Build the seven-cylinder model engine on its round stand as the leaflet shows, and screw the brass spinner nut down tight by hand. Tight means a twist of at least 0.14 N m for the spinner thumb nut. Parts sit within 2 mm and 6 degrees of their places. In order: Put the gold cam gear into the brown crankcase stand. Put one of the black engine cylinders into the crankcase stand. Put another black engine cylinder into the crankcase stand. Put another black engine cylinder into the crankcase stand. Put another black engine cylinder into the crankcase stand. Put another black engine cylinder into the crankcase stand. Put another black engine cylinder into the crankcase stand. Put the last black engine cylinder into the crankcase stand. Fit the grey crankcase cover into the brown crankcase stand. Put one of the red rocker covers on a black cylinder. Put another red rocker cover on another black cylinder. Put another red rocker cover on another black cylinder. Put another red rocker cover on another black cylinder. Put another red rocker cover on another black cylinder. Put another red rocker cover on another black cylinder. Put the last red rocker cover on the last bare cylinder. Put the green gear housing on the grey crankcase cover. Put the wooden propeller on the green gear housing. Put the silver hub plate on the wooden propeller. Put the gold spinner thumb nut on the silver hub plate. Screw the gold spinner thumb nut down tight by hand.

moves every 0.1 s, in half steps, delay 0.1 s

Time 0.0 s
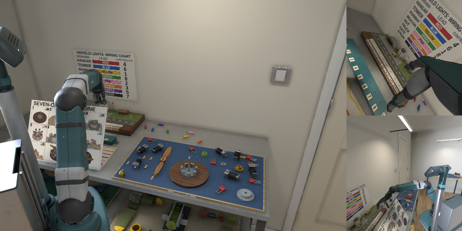C527 R401646556499600500492500600096t515488623i521606624m504606625e416585440

hold
R500498500
R500492500e500492500
R500486500e500484500
R502478499e500476500
R502472499e500470500
R500462500e500462500
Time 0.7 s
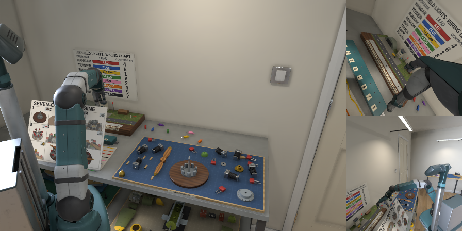C527 R401643556499600500492500600096t515488623i521606624m504606625e416582440

R500456500e500456500
R499450498e500454500
R500444500e500454497
R500446500e500454500
R500450500e500454500
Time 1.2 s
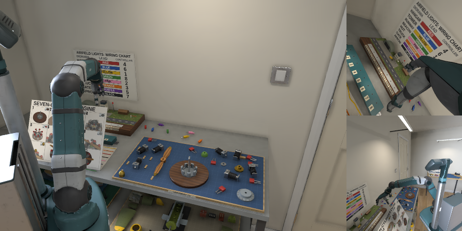C527 R401631556499600500492500600096t515488623i521606624m504606625e416571440

R500454500e500454500
R500454500e500454500
R500452500e500454500
R500456500e500454500
R500454500e500454500
